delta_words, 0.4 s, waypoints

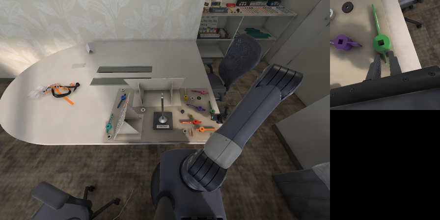R 388 750 454, 0 77 64, 100 0 1, 19. Base. Head 0 56. Camera 778, 0 83 56, 100 0 0

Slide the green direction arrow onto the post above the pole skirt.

R ccw 1 close 19 B500499500
